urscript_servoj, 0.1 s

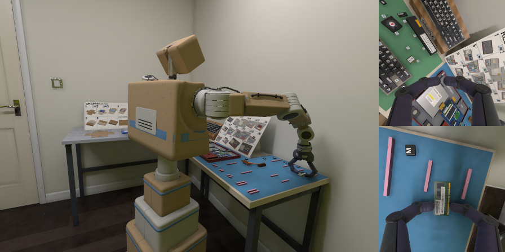R joints 95 32 -128 47 -54 21 -150, 541 -444 -1, 17 -2 -99, -11 -99 0, 28, tips 0 -22 130, 0 22 130. L joints 133 58 -123 119 -53 -9 -76, 493 312 209, 62 -17 -77, 51 -66 55, 4, tips 0 11 130, 0 -10 131. Torso joints 450. Base. Camera -462 -686 400, 65 74 -19, 75 -66 4
servoj([1.6667, 0.5634, -2.2267, 0.8210, -0.9500, 0.3689, -2.6163]) # right
rq_move(199) # right
set_thumb([0.000, -0.022, 0.130]) # right
set_index([0.000, 0.022, 0.130]) # right
servoj([2.3216, 1.0086, -2.1535, 2.0825, -0.9241, -0.1495, -1.3248]) # left
rq_move(247) # left
set_thumb([0.000, 0.011, 0.130]) # left
set_index([0.000, -0.010, 0.131]) # left
set_torso([0.450])
set_base([0.000, 0.000, 0.0000])

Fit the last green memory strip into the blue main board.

rq_move(202) # right
set_thumb([0.000, -0.025, 0.130]) # right
set_index([0.000, 0.020, 0.130]) # right
rq_move(246) # left
set_index([0.000, -0.011, 0.131]) # left
